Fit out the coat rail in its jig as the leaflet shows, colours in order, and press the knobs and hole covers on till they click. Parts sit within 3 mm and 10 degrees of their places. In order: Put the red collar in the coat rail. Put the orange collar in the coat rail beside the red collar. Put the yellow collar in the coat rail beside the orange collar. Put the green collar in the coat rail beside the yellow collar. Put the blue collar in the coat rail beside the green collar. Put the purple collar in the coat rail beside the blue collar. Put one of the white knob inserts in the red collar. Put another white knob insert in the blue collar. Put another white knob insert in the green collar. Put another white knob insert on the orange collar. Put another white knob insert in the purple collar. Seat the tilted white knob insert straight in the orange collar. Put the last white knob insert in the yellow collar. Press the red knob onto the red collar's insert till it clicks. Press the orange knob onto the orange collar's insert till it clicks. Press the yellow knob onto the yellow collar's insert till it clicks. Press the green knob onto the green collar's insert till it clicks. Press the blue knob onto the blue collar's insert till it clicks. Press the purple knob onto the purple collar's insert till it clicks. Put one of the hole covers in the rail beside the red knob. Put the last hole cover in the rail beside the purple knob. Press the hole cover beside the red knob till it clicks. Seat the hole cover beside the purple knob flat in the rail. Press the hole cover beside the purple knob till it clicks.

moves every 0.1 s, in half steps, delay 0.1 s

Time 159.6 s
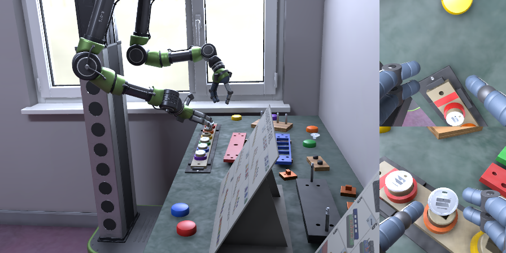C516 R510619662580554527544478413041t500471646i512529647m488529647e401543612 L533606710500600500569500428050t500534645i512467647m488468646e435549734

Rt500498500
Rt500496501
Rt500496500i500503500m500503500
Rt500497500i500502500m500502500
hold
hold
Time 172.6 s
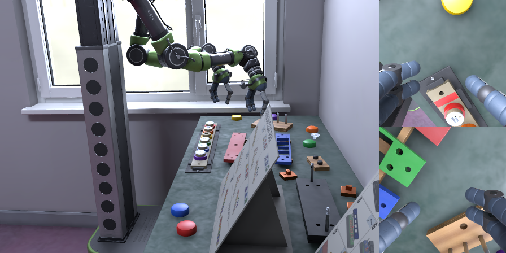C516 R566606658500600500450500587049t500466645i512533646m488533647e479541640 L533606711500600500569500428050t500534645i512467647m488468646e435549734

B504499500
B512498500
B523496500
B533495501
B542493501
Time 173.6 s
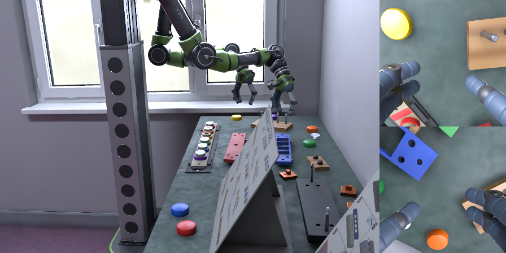C516 R596606649500600500450500586049t500466645i512533646m488533647e508541629 L563606701500600500570500428050t500534645i512467647m488468646e464549724

B550492501
B544493500
B536494500
B526495500
B515497501
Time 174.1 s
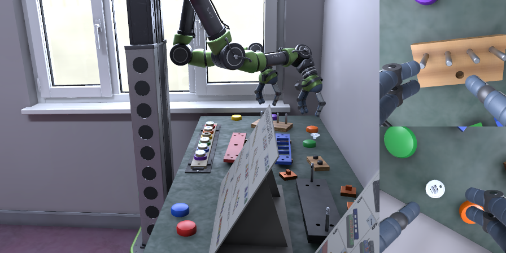C516 R620606640500600500449500586049t500466645i512533646m488533647e532541621 L587606692500600500570500428050t500534645i512467647m488468646e488549715

hold
hold
hold
hold
hold
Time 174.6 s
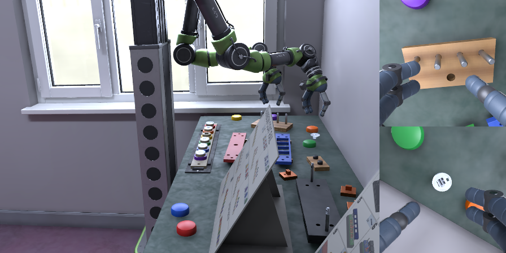C516 R623605640500600500449500586049t500466645i512533646m488533647e535542620 L589606691500600500570500429050t500534645i512467647m488468646e491549714

hold
hold
hold
hold
hold
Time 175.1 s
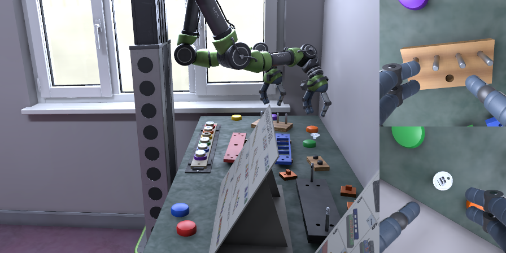C516 R624606639500600500449500586049t500466645i512533646m488533647e536541620 L590606691500600500570500429050t500534645i512467647m488468646e492549714

hold
hold
R501520498
R501542496502500501500
R501570496504500501500
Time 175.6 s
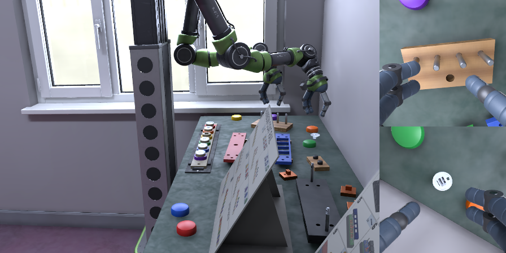C516 R624606639500600500449500586049t500466645i512533646m488533647e536541620 L590606691500600500570500429050t500534645i512467647m488468646e492549714

R501586496504500501500
R501584498504500501500
R501566498
R498542499
hold
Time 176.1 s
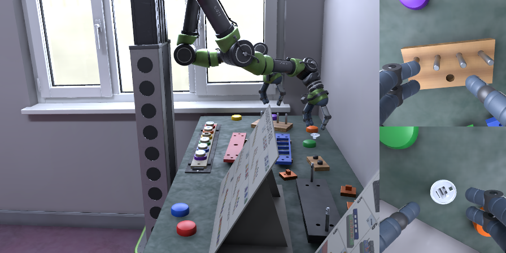C516 R624621639499600502449498586049t500466645i512533646m488533647e540539621 L590606691500600500570500429050t500534645i512467647m488468646e492549714

hold
hold
hold
R499508497
R497518497
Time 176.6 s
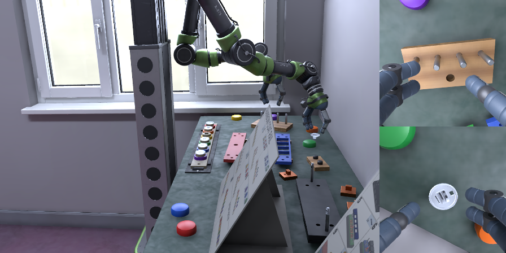C516 R624624639499600502449498586049t500466645i512533646m488533647e541538621 L590606691500600500570500429050t500534645i512467647m488468646e492549714

R497526497
R496530499
R498526499
R500518500
hold
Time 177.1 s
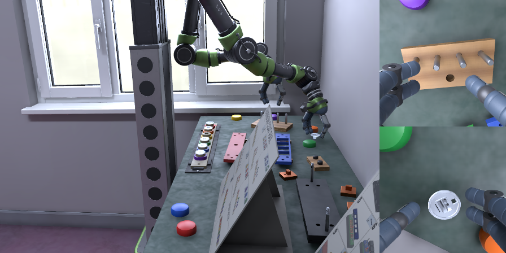C516 R624629639499600502449498586049t500466645i512533646m488533647e543537622 L590606691500600500570500429050t500534645i512467647m488468646e492549714

R498504499
hold
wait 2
Rt500508500i500492500m500492500 L504496499500496500500
Rt500501500i500499500m500499500 L510494501500494500500
Rt500506499i500495499m500495499 L520494503500490500500
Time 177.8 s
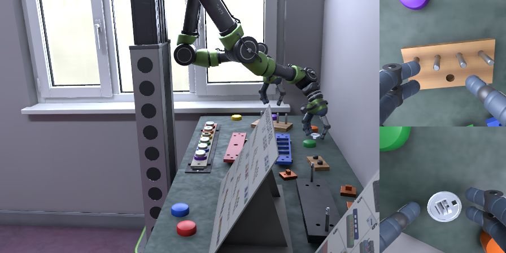C516 R624630639499600502449498586048t500467645i512532646m488532647e544536622 L590606691500600500570500429050t500534645i512467647m488468646e492549714

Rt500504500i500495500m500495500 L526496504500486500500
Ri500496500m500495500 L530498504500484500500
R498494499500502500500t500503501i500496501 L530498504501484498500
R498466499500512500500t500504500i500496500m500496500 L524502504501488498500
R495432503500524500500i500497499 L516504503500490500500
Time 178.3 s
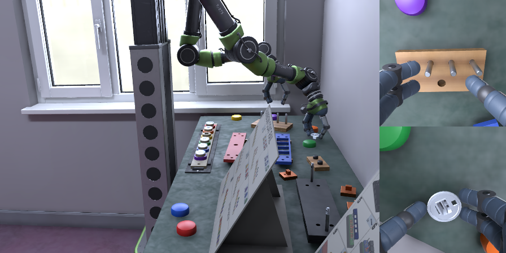C516 R624630639499600502449498586034t500474645i512525646m488525646e544536622 L595605692500600499576500435050t500534645i512467647m488468646e496550713

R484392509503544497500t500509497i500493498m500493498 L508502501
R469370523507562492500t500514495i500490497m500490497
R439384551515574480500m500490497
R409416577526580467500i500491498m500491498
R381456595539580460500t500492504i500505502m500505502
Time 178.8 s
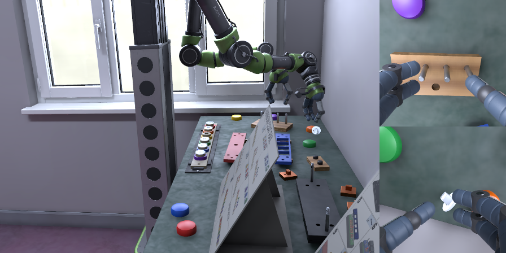C516 R621611642505600505477496597014t500486642i512517644m488516644e537541621 L598606693500600499579500439050t500534645i512467647m488468646e498550713

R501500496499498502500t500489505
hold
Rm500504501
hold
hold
